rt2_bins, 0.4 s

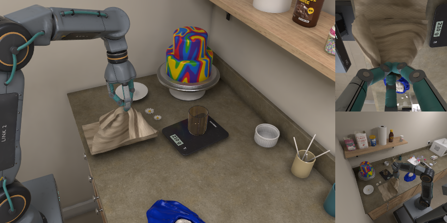R 448 166 241, 0 -18 -98, 88 -48 9, 0, tips 0 -4 148, 4 5 149, -10 6 147. Camera 253 -604 844, 32 71 -62, 92 -40 1

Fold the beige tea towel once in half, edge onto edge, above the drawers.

0 128 128 128 128 128 128 183 128 128 128 128 128 128 128 128 128
